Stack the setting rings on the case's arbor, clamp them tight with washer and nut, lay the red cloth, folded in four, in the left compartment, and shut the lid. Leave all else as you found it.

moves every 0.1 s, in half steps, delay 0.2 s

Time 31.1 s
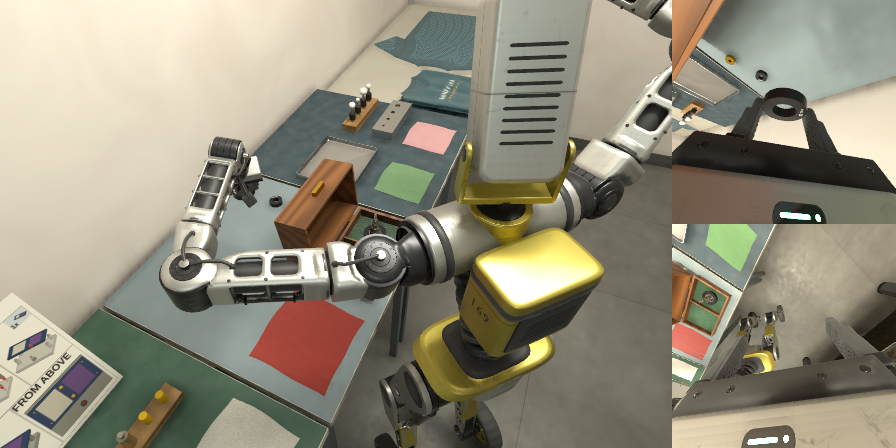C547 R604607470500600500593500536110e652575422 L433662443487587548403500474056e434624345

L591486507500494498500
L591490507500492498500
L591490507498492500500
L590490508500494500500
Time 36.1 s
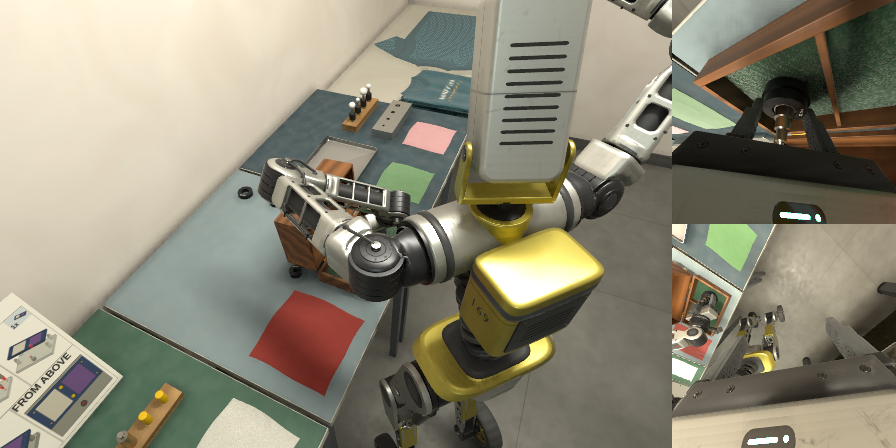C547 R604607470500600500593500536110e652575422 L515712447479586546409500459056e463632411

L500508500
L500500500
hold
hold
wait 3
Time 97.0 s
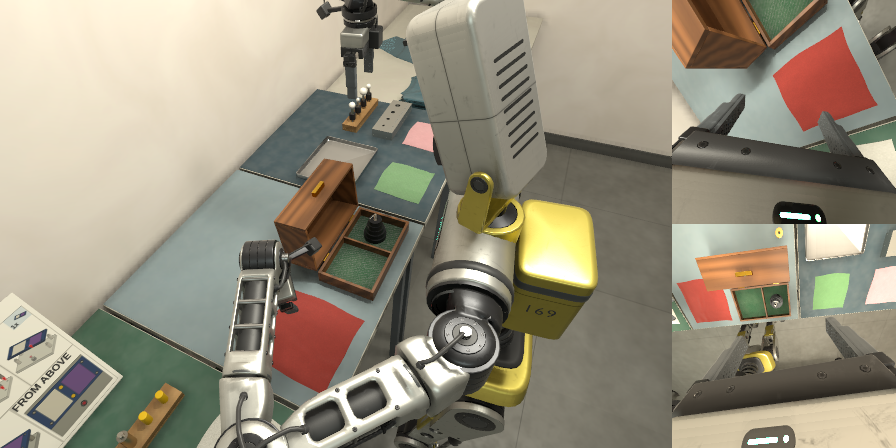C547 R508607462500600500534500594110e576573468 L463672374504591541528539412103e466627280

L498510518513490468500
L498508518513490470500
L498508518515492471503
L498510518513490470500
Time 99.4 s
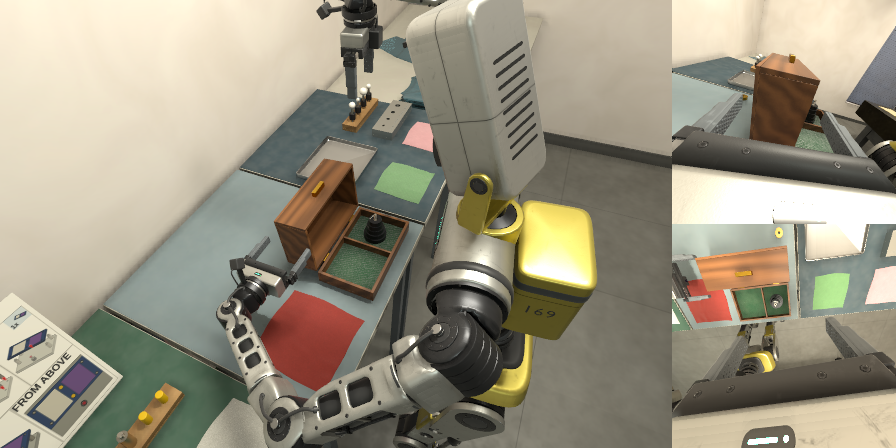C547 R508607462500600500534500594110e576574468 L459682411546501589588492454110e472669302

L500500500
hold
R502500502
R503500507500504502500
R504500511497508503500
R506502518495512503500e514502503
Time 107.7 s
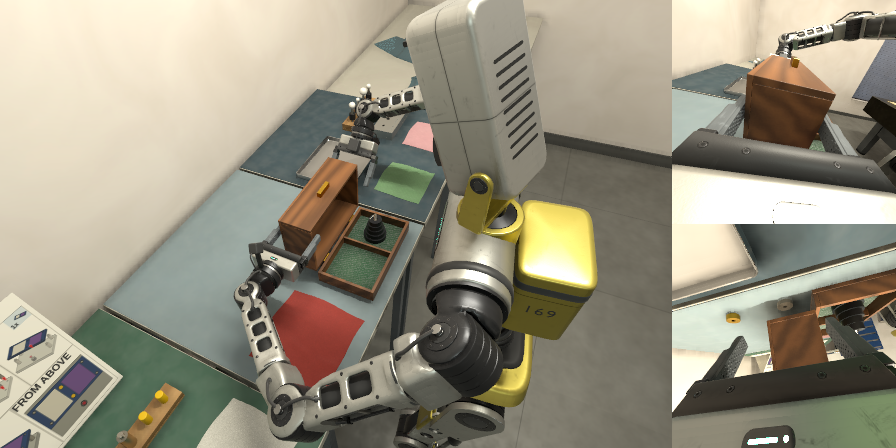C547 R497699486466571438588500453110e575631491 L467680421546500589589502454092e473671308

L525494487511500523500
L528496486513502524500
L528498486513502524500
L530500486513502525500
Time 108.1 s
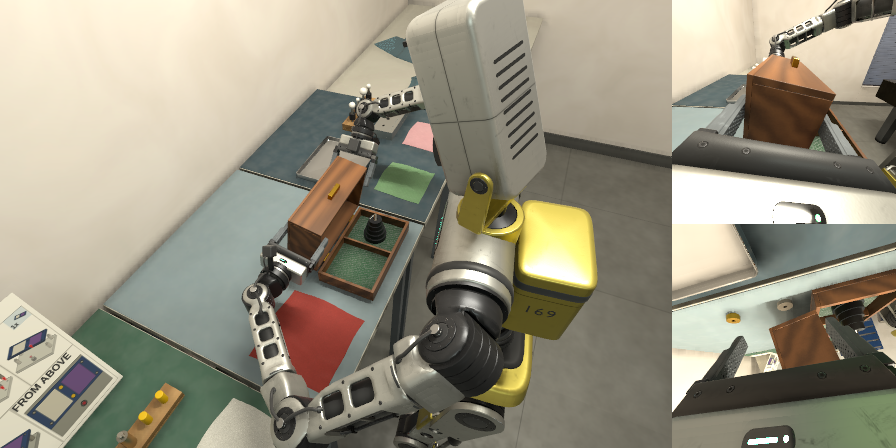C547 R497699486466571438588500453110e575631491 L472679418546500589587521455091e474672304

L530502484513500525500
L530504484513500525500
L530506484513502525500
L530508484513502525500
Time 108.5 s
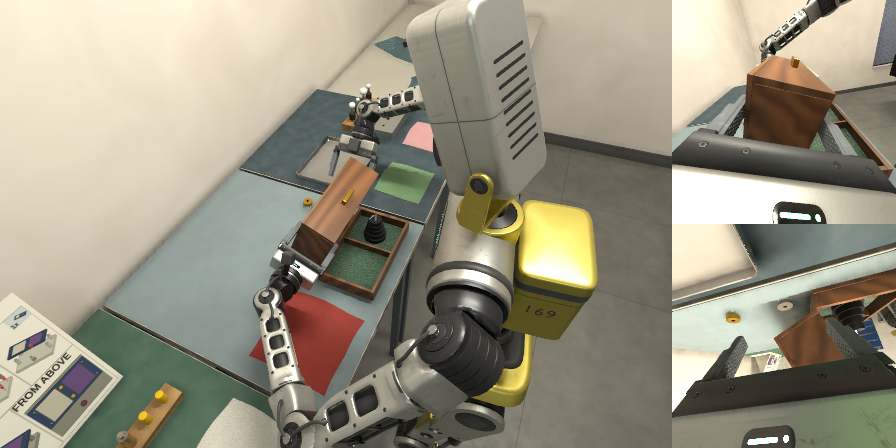C547 R497699486466571438588500453110e575631491 L479679415546500589580543458091e477674299

L530510484513502525500
L528510486513502525500
L526512485511500523500
L525512487511500523500
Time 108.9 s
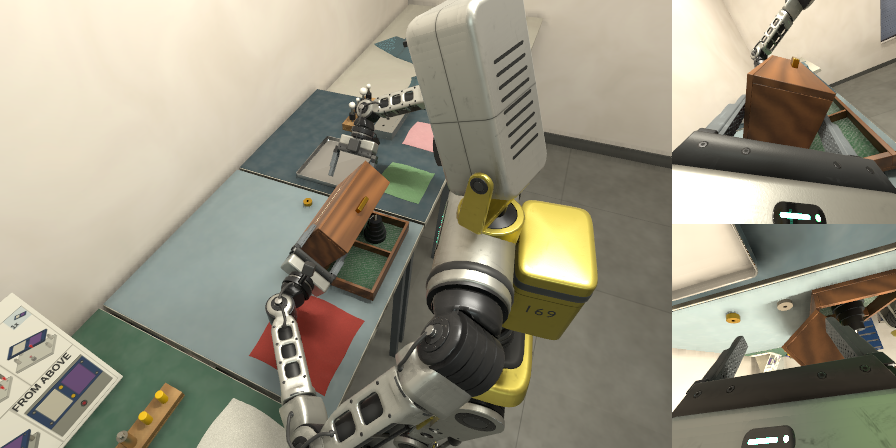C547 R497699486466571438588500453110e575631491 L485680411546500589569563464091e481677294

L524514487510500521500
L521514488510500521500
L519514490508502518500
L516512491507502516500
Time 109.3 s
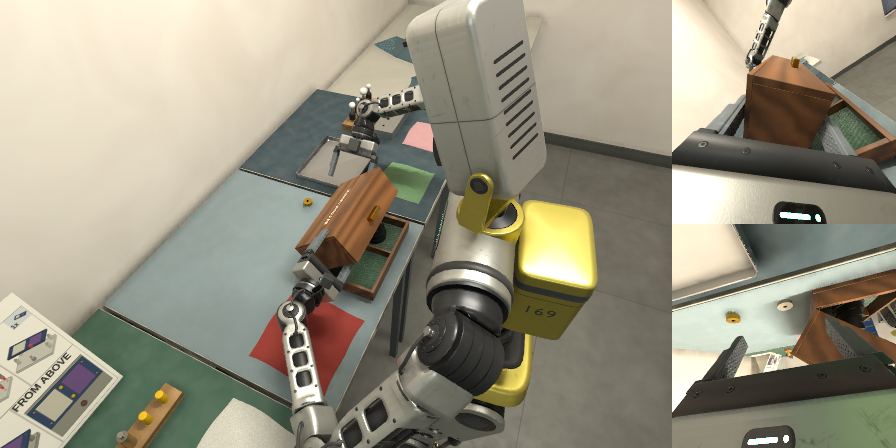C547 R497699486466571438588500453110e575631491 L491683408546500589556578471091e485680291

L514512493507500514500
L512510494506500512500
L507506497
hold
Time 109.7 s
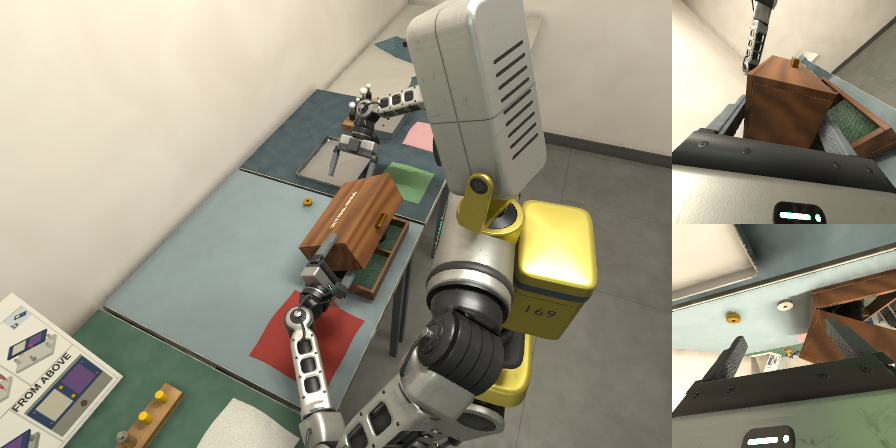C547 R497699486466571438588500453110e575631491 L494685407546500589545586477091e488682289

L500502500498500500500
hold
R498502498500500500460
R494510488500492500460
R488522479500484500460
R482532469498478500472
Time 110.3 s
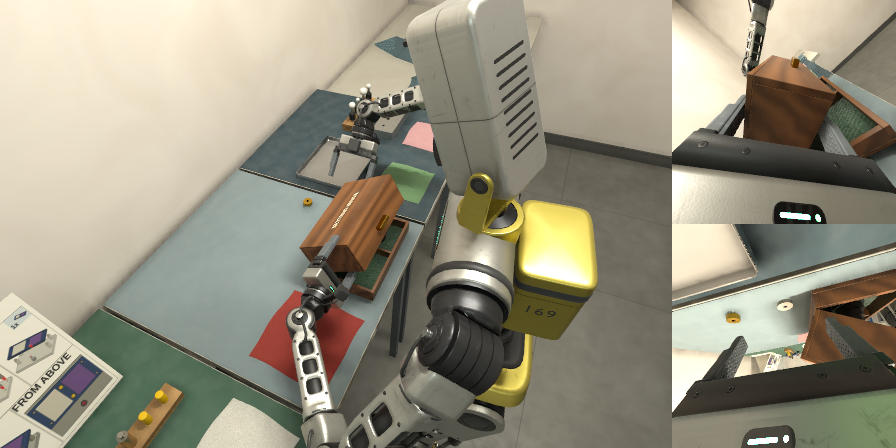C547 R497699486466571438588500453110e575631491 L495686406546500589544587477091e489683288

R480538463498472500500
R479538458500470500500
R480536461500472500500
R484530470500478500500
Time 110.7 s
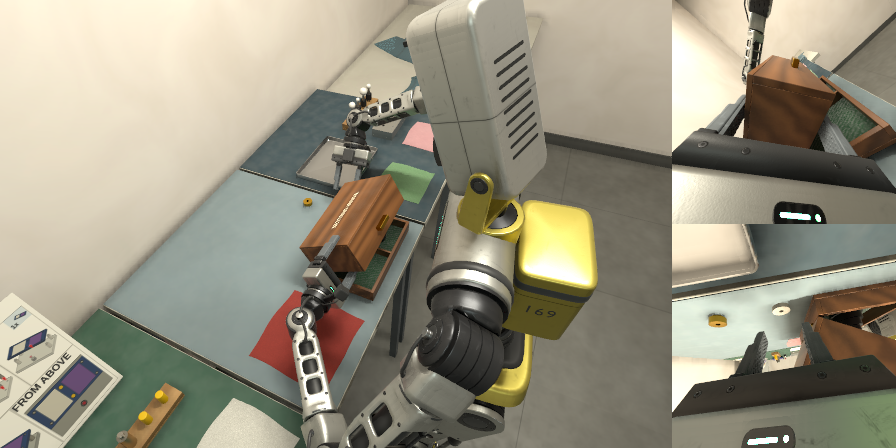C547 R494705480477570432595500468049e565634491 L495686406546500589544587477091e489683288

R488520481500486500500
R494510490500494500500
hold
hold
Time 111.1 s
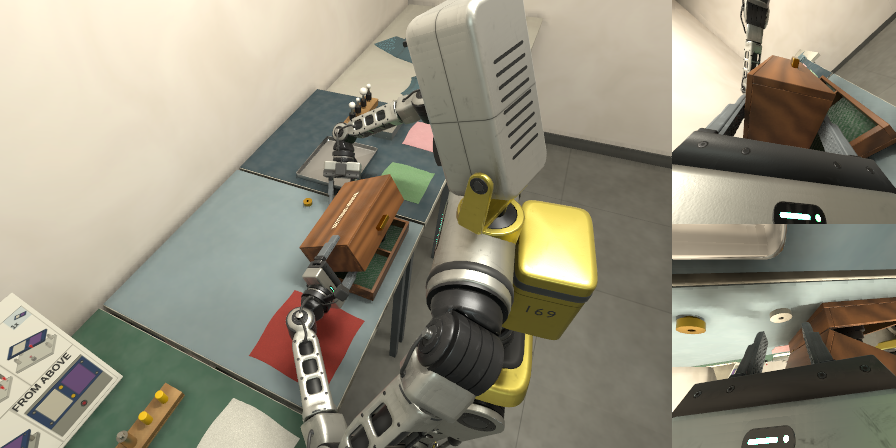C547 R490712473489570429599500484049e554638489 L495686406546500589544587477091e489683288

hold
R498502498
R499506494
R500508492
R499510494
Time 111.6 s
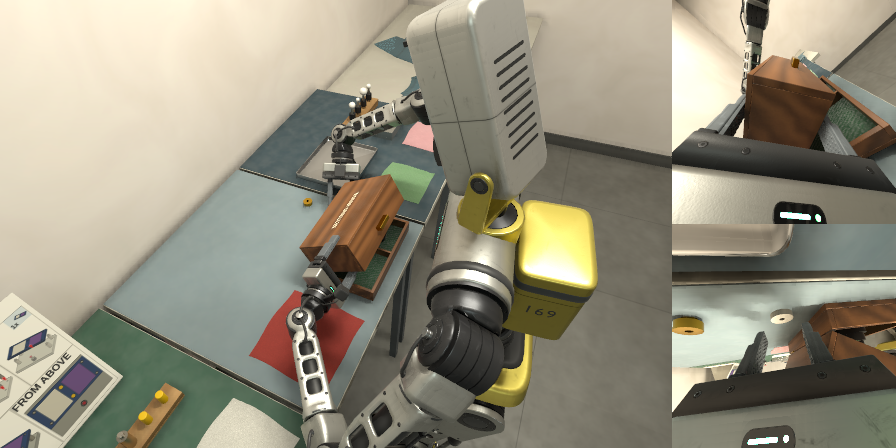C547 R490713472489570429599500485049e554638489 L495686406546500589544587477091e489683288

R497510493500498502500e490498498
R497508493
R497506493500500500500
R500508492
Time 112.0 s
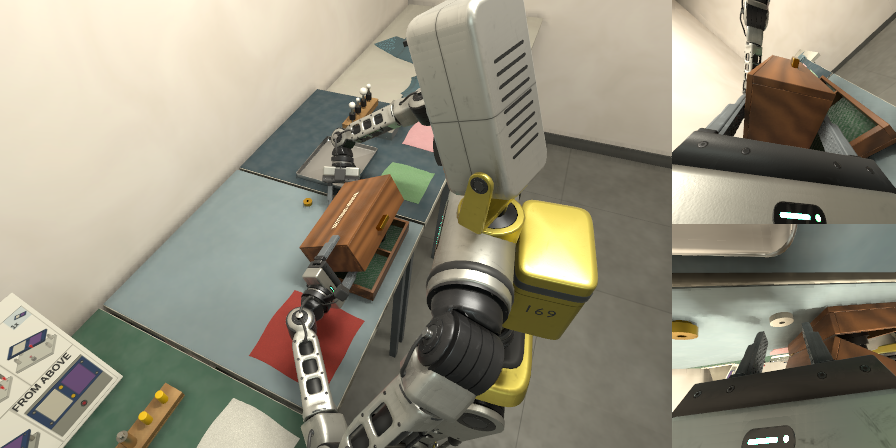C547 R490715470489570429599501486049e553638488 L495686406546500589544587477091e489682288

R500510492
R500510492
R499508494
R497508493
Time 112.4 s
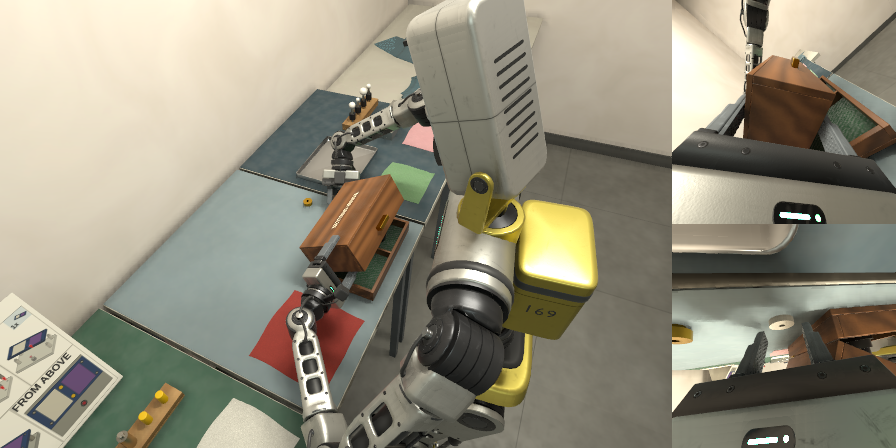C547 R490716469489570429599500485049e552639488 L495686406546500589544587477091e489682288

R498508491
R500506492
hold
hold
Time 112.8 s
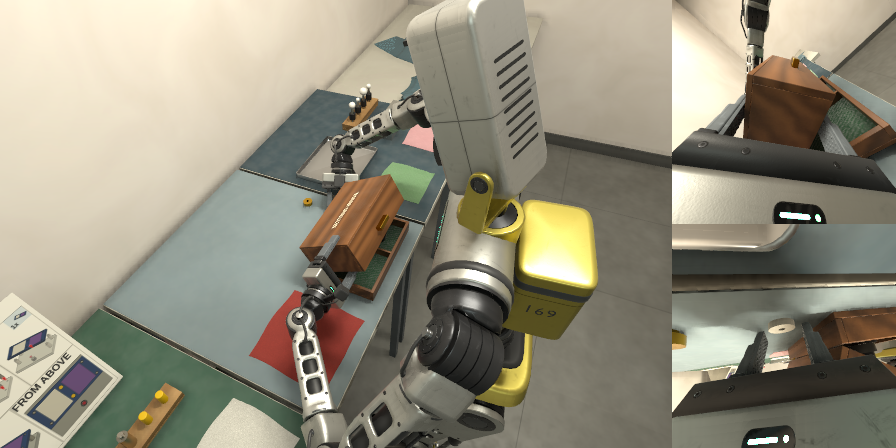C547 R489718467489570429599500485049e552640488 L495686406546500589544587477091e489682288

R500500502498500500493
hold
R502502500
hold
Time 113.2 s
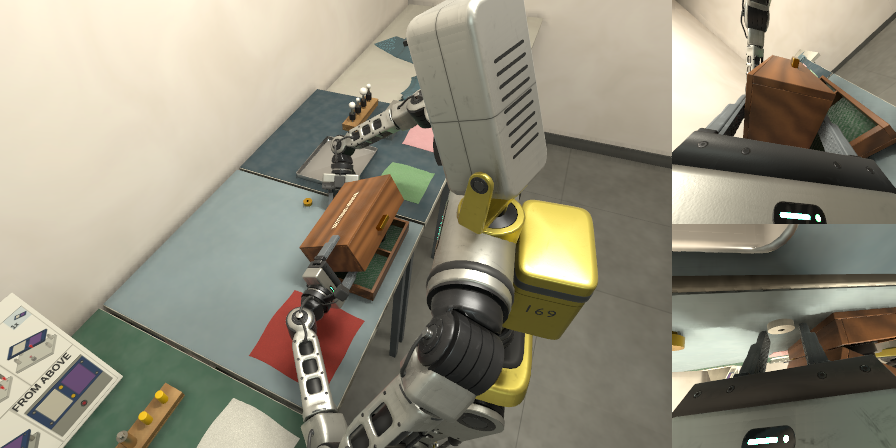C547 R489718467489569429599500485042e552640488 L495686406546500589544587477091e489682288

R500500500500500500460
R500500500500500500460
R500500500502500500490
R500500500500500500490
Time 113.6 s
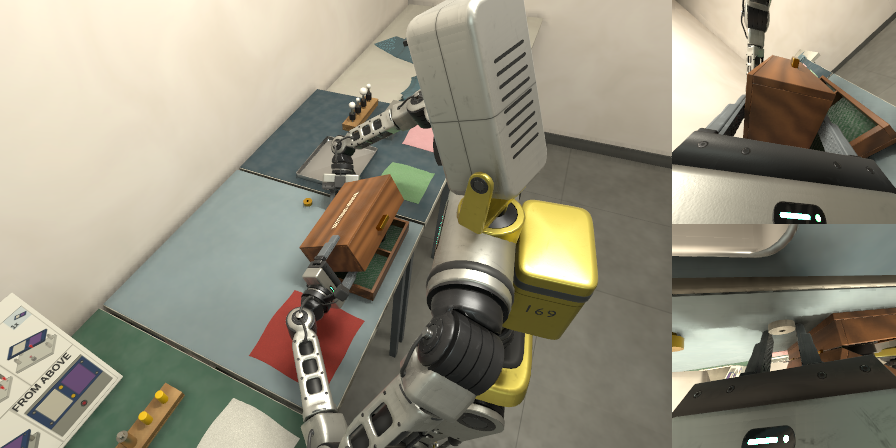C547 R490718467489569428599500485032e552640488 L495686406546500589544587477091e489682288

R500500500500500500490
hold
hold
hold
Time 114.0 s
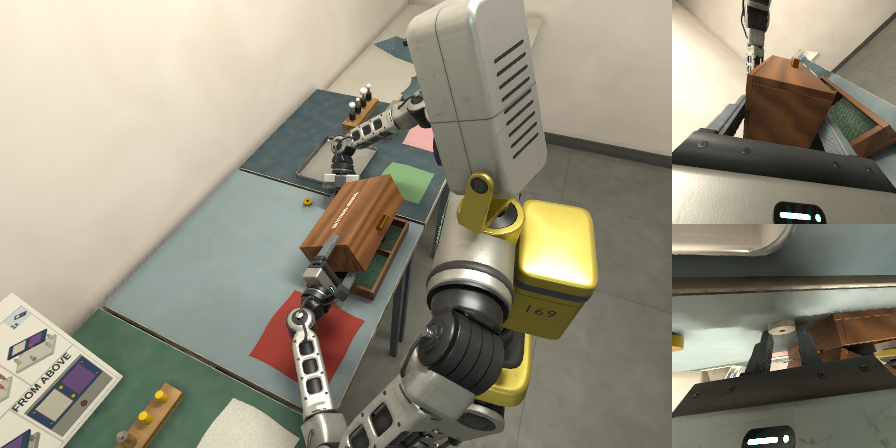C547 R490718467489569429599501485032e552640488 L495686406546500589544587477091e489682288

hold
R499494512
R501488523
R502480529500502500500
R503476533500504500500
R508474537500506500500
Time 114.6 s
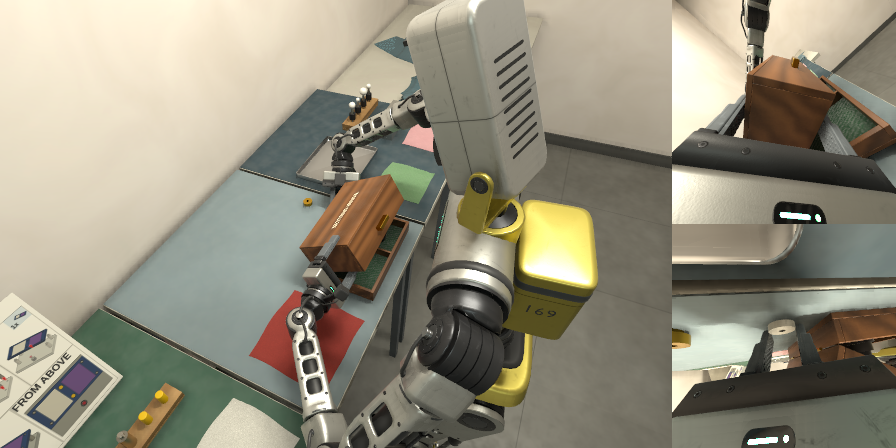C547 R490717469489569429599501485032e552640488 L495686406546500589544587477091e489682288

R515472534500506500500
R515472532500508500500
R516472530498510500500 L498500500
R514468528498510500500 L493496503495500493500
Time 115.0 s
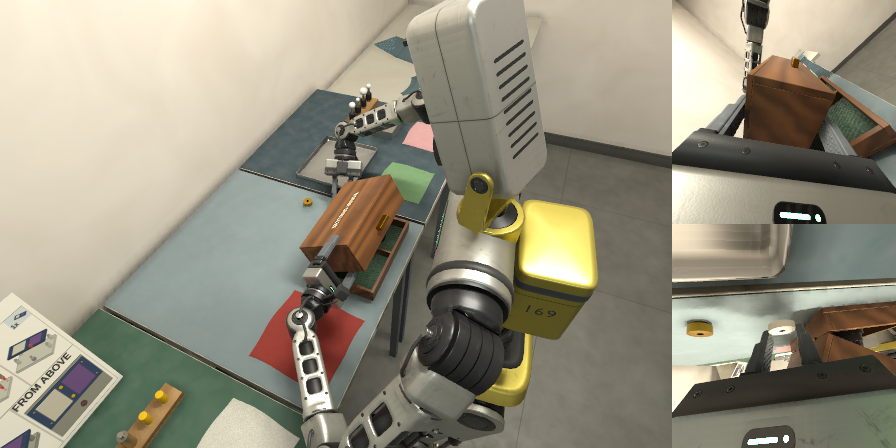C547 R492711477486570429598501481032e556637489 L495686406546500589544587477091e489682288

R513466524500512500500 L486490507491500484500
R516464512500514500500 L481486510488500479500
R520466501500514500500 L479486510487500476500
R526468496500514500500 L477486511487500476500
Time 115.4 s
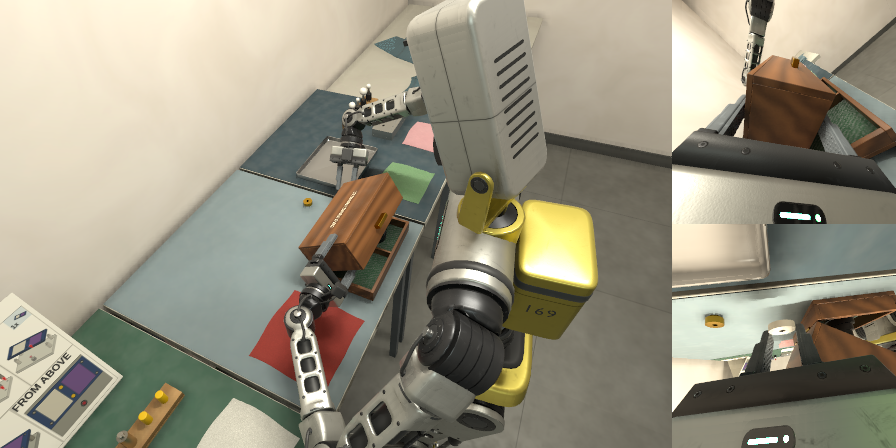C547 R495704483480569431596501473032e562634490 L493685407546500589549584475091e488682289

R531472491500514500500 L475486513485502474500
R534474487500514500500 L470488516484502472500
R532474485498512500500 L470490516484502470500
R532478485498512500500 L469492518484500470500
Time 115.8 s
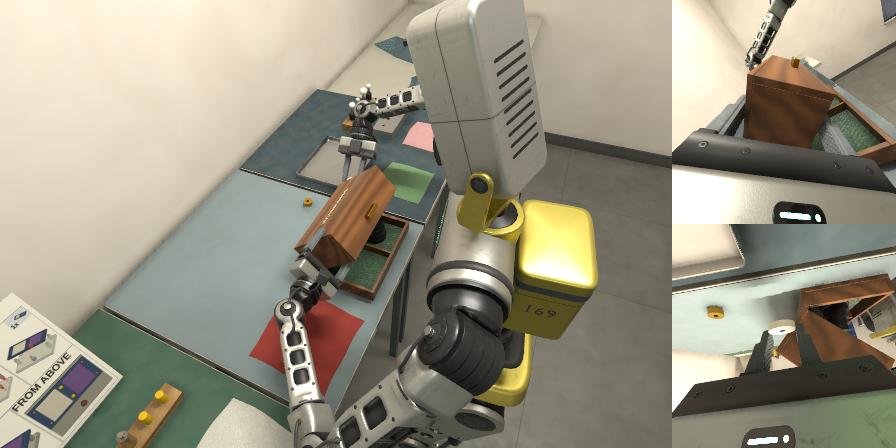C547 R501697482473570434593501463032e575631491 L488681410546500589563570467091e483678292

R533480483500514500500 L467494517482500469500
R534480479500514500500 L467498519482500469500
R534482477500512500500 L467500517482502469500
R532484477500510500500 L467504517482502469500
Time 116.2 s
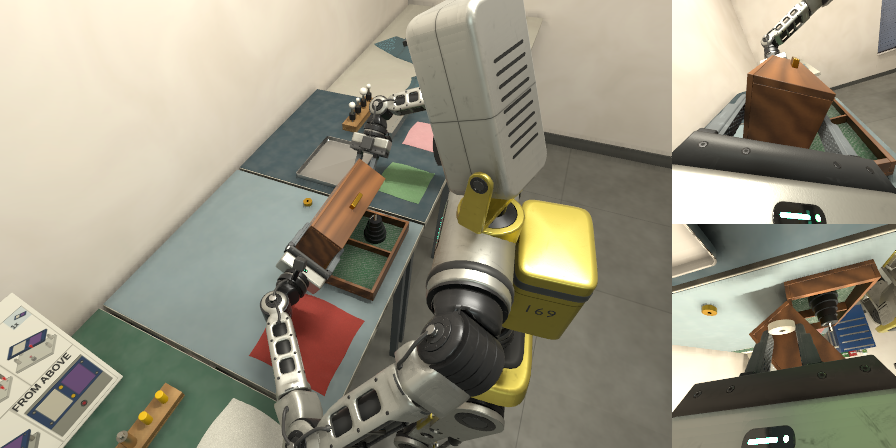C547 R508692479466569437588501453032e590629489 L481679414546500589578549460091e478675297

R531484474498510500500e553506475 L469506518484502470500
R529486472498512500500 L472508516486502472500
R526488469500514500500 L474508515485502474500
R521494464500512500500 L476510513485502476500
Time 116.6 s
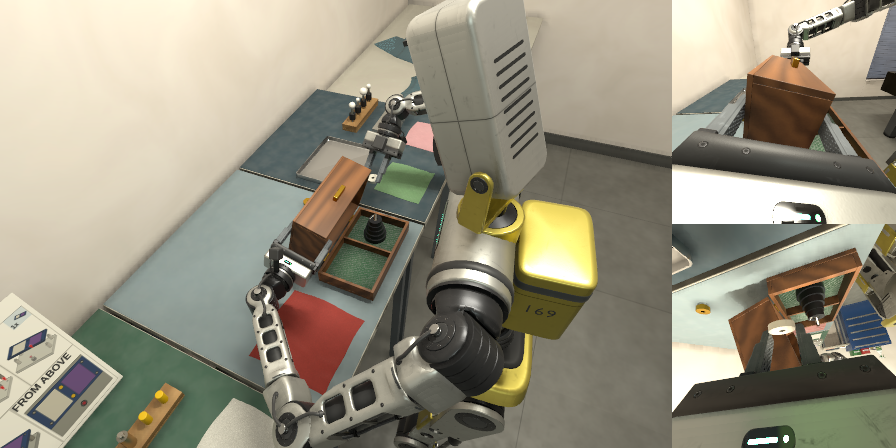C547 R515688473460569440584500445032e602629485 L473679418546500589586523455091e475672302

R513498460500508500500 L481510512486502478500
R506502458500506500500 L483510511490502481500
R500504457 L488510509491502484500
R494504455498502500500 L495506505
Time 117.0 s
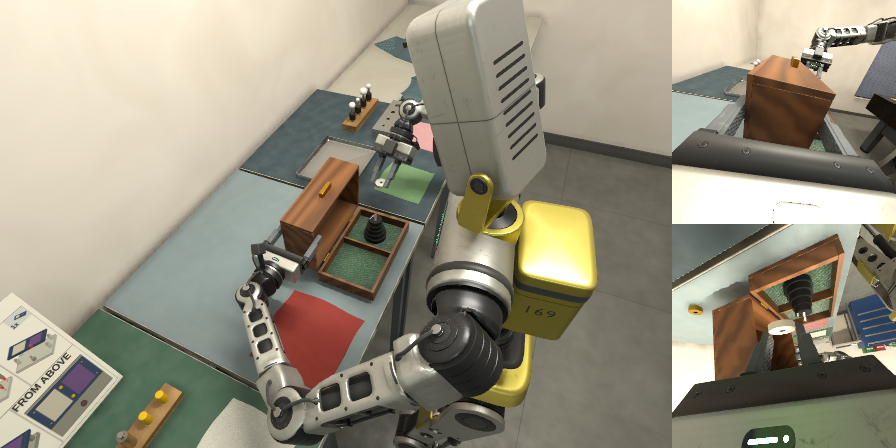C547 R520687465455569444578501438032e612629479 L467681421546500589589501454091e472670308

R489506457498502500500
R488508456500502500500
R485508458e491504504
R483510459500502500500
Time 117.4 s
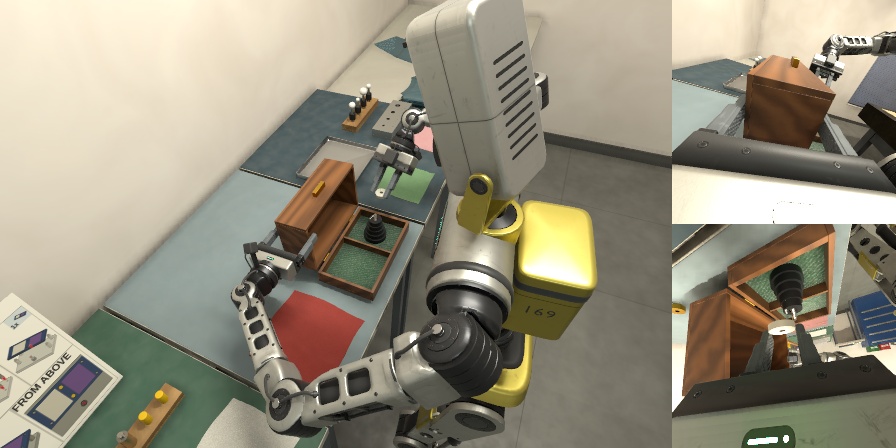C547 R518688455454569444577500436032e612629479 L464682422546500589588492454091e472670310

R482510461 L504502501500502500500
R488510471500502500500
R492506482
R496502491
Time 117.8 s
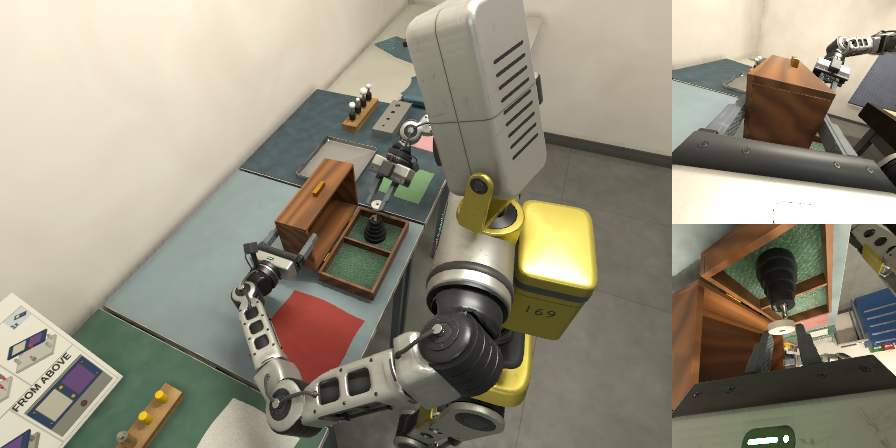C547 R515690446453569445576500435032e608629481 L464682422546500589589492454091e472670310

hold
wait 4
R500502502
hold
hold
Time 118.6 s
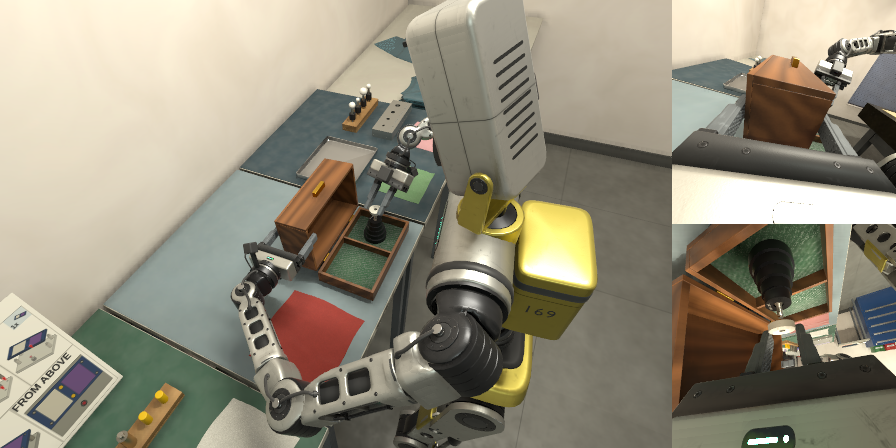C547 R513691444453569446576500435032e607629482 L464682422546500589588492454091e472670310

hold
R502502500
R500506500
R500508498
R500508498
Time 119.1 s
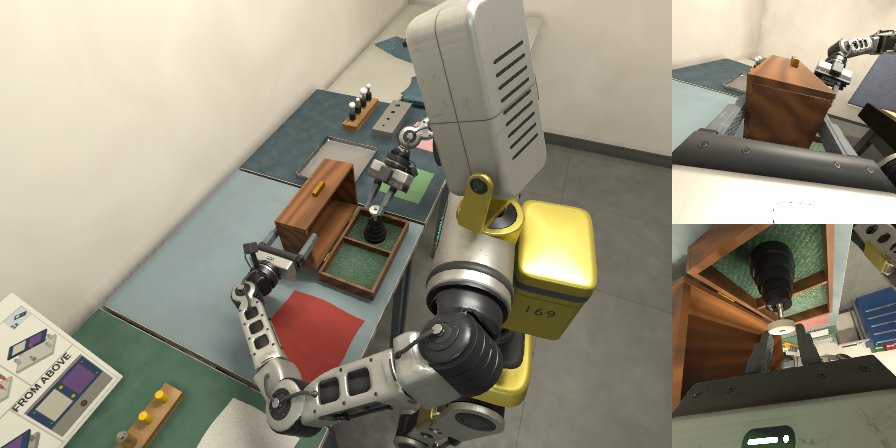C547 R514691444453569446576500435032e607629482 L464682422546500589588492454091e472670310

R500506498
hold
hold
hold
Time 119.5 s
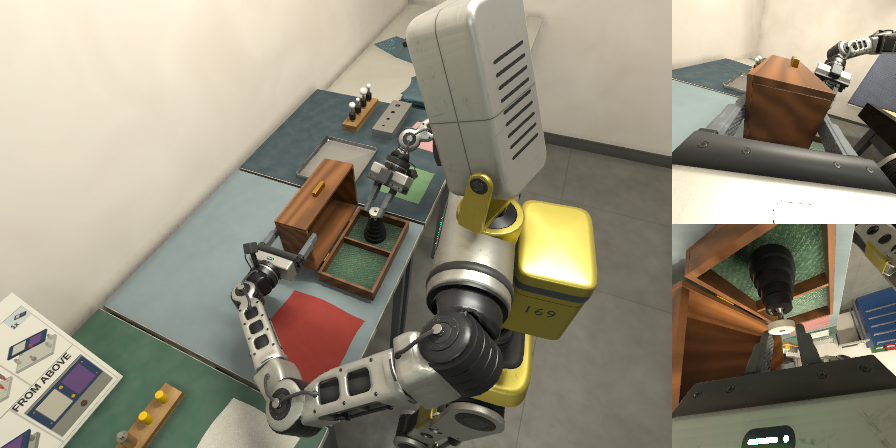C547 R513693444453569446576500435032e606629483 L464682422546500589588492454091e472670310

hold
R500500498
hold
R500502498
R500504500
R500504500
R500504500
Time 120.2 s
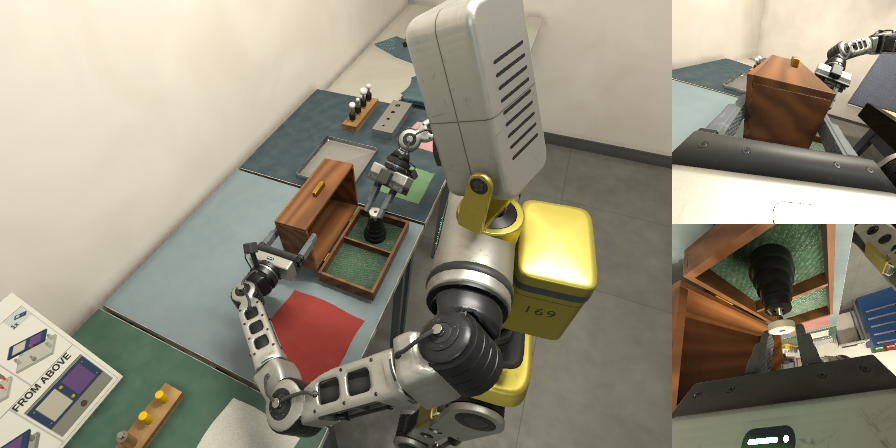C547 R513693443453569446576500435032e606629483 L464682422546500589588492454091e472670310

R500504500
R500506500
R500506500
R500506500
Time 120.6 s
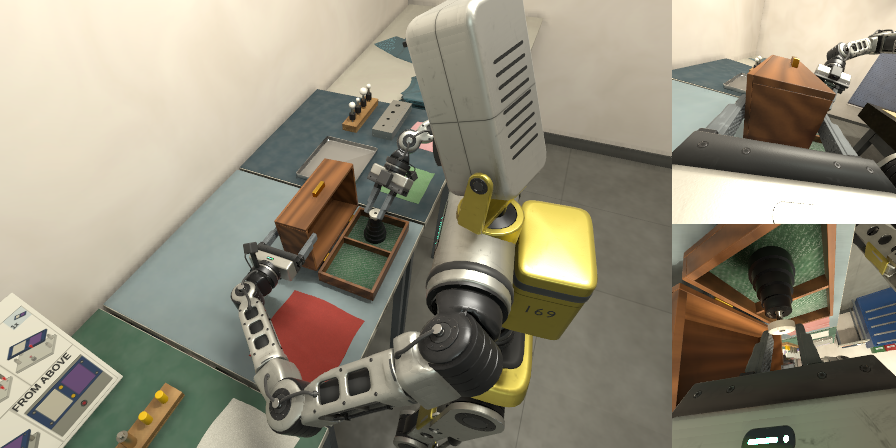C547 R513694443453569446576500435032e606629483 L464682422546500589588492454091e472670310

R500506500
R502508502
R502508502
R500506500
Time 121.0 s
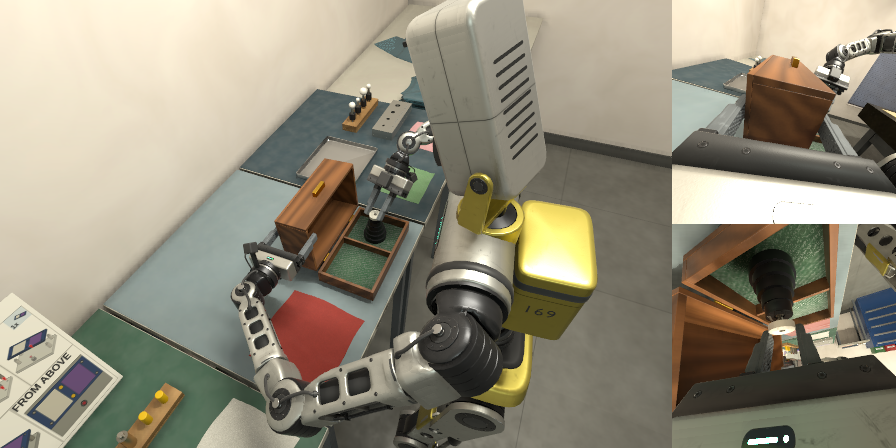C547 R513695443453569446576500435032e605629483 L464682422546500589588492454091e472670310

R500506500
hold
R500504500
R500504500
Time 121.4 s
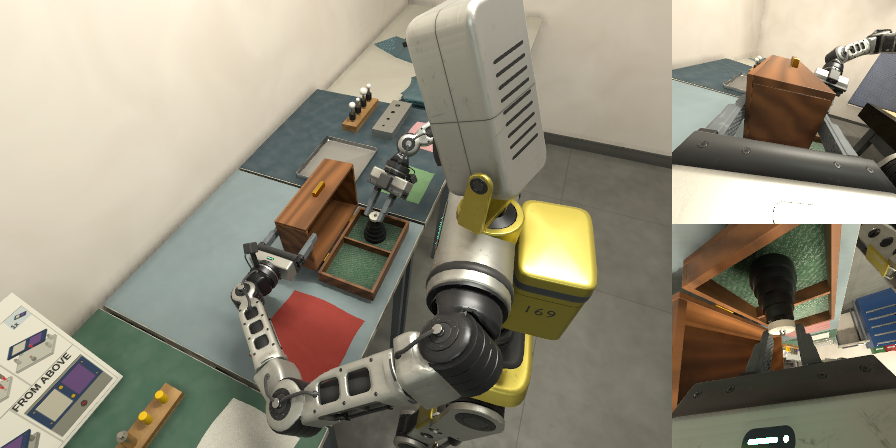C547 R513697443453569446576500435032e604629484 L464682422546500589588492454091e472670310

R500504500
R500504500
hold
R500502500
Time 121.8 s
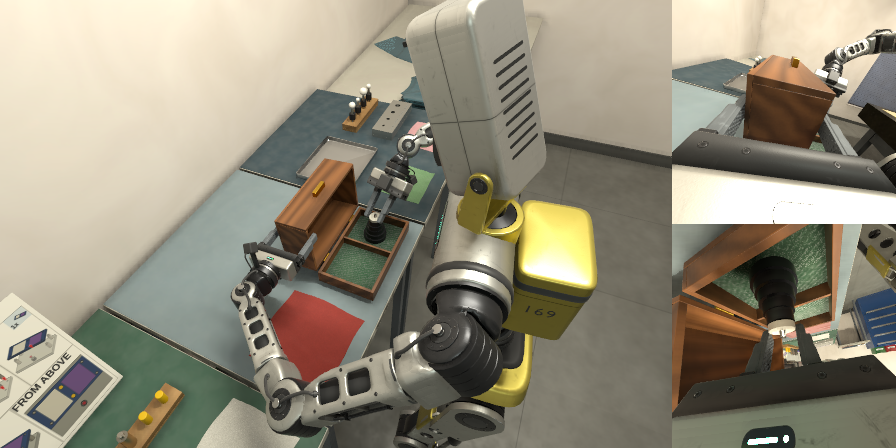C547 R513698443453569446576500435032e604629484 L464682422546500589588492454091e472670310

hold
hold
R500502500500500500518
hold
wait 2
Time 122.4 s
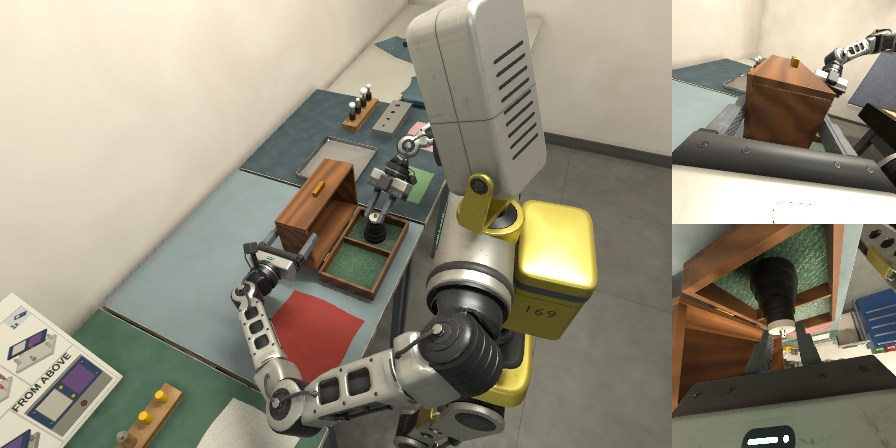C547 R513698443453569446576500435032e604629484 L464682422546500589589492454091e472670310

hold
hold
R510482510502500498500
R517462522503502497500
R524452538505506495500
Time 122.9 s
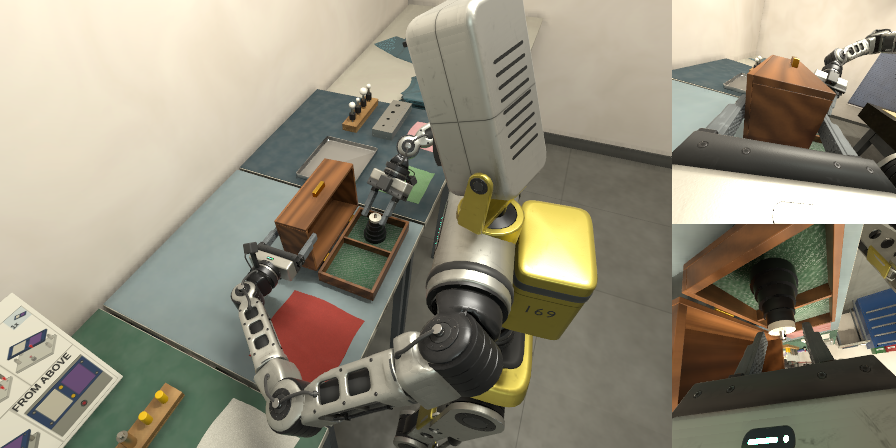C547 R514698443453569446576500435050e603629484 L464682422546500589588492454091e472670310

R527450551508510492500
R522456565509516490500e539500472
R513466577509522488500e524504483
R504474583511526486500e510500494
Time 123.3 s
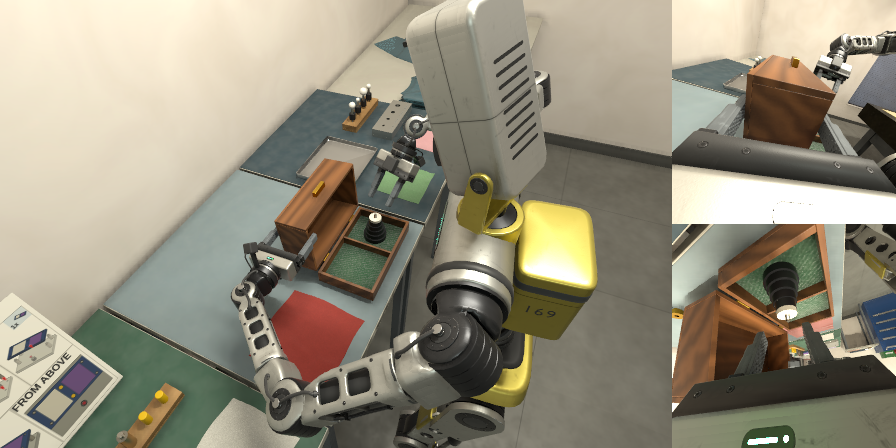C547 R519687453453574452571500430050e613628479 L464682422546500589589492454091e472670310

R496482581511528486500e497498503
R490490572509528486500
R486498562507526485500
R480502559507526485500
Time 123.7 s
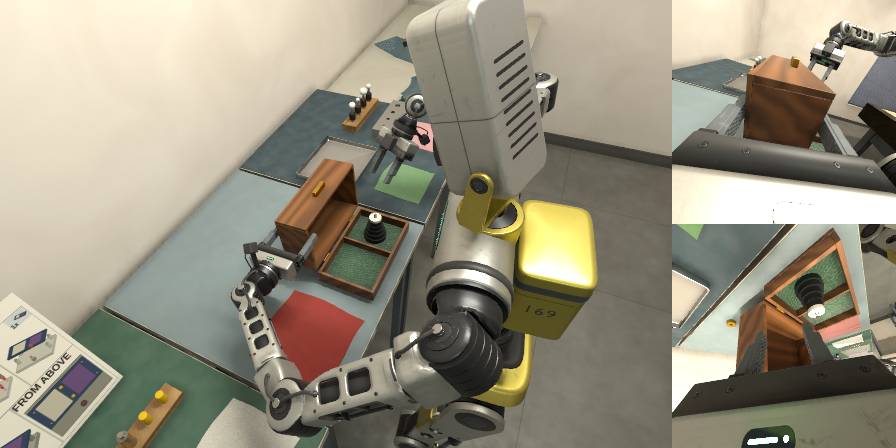C547 R519682471453582468556500417050e616628476 L464682422546500589589492454091e472670310

R476504558506526485500
R473504555506528485500
R471504555506528483500
R467502554506528483500
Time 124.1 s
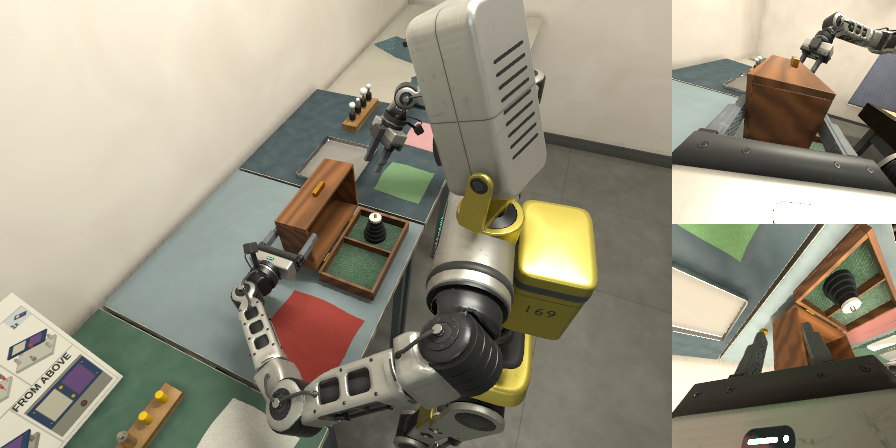C547 R515682484458589481538498407050e609627481 L464682422546500589589492454091e472670310

R463502553506526485500
R462502549506526485500
R459504544506528485500
R456504539504528484500
